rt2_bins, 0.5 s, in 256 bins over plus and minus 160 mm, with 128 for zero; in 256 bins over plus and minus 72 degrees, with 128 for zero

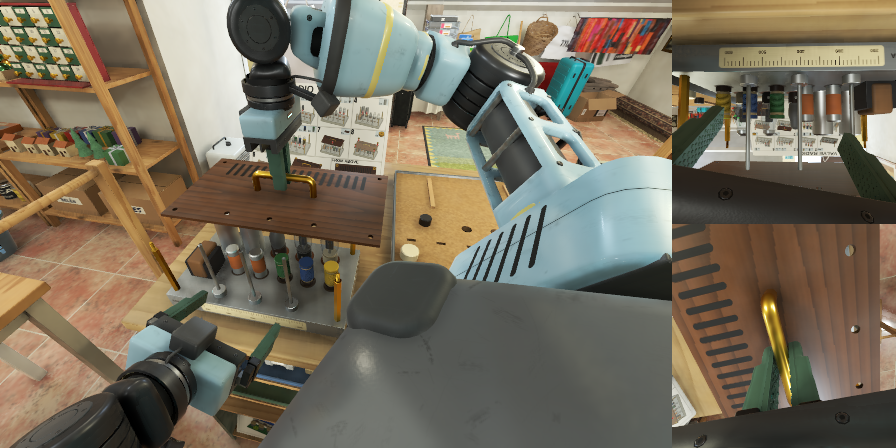R 469 -349 1074, 0 0 -100, -40 92 0, 11. L 411 -170 955, 33 -83 -45, 94 26 20, 110. Base. Head -55 40. Camera 165 -70 1316, 44 -63 -64, -82 -57 0

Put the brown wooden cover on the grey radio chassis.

0 142 158 127 128 128 128 255 128 128 128 128 128 128 0 128 128 128 128 128
